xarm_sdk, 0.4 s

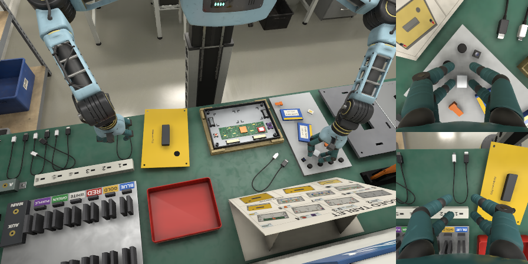R 361 -422 941, -25 -1 -97, -2 100 0, 31, tips 19 -24 131, 19 24 131, -19 24 131, -19 -24 131. L 510 286 835, 18 -19 -97, -74 -67 0, 25, tips 19 20 131, 19 -21 131, -19 -20 131, -19 20 131. Base. Camera 797 -270 1631, -49 14 -86, 20 98 5
right.set_servo_cartesian([361.4, -422.1, 941.2, -179.9, -14.4, -179.0])
right.set_gripper_position(239)
right.move_thumb(18.6, -24.1, 131.3)
right.move_index(18.6, 23.5, 130.9)
right.move_middle(-18.6, 23.9, 130.8)
right.move_ring(-18.6, -23.5, 130.7)
left.set_servo_cartesian([510.4, 286.0, 835.0, -180.0, -15.1, -47.6])
left.set_gripper_position(189)
left.move_thumb(18.5, 20.5, 131.3)
left.move_index(18.6, -20.6, 130.8)
left.move_middle(-18.6, -20.3, 131.1)
left.move_ring(-18.6, 20.4, 130.9)
base.move(0.0, 0.0, 0.0)

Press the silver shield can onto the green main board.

right.set_servo_cartesian([361.4, -422.2, 941.2, -179.9, -14.4, -179.0])
right.move_thumb(18.6, -24.2, 131.4)
right.move_index(18.6, 23.4, 131.3)
right.move_middle(-18.6, 23.8, 130.9)
right.move_ring(-18.6, -23.4, 130.7)
left.set_servo_cartesian([510.3, 286.0, 835.0, -180.0, -15.1, -47.6])
left.set_gripper_position(77)
left.move_thumb(18.5, 11.6, 131.2)
left.move_index(18.6, -13.7, 130.7)
left.move_middle(-18.6, -11.8, 131.1)
left.move_ring(-18.6, 13.1, 130.9)
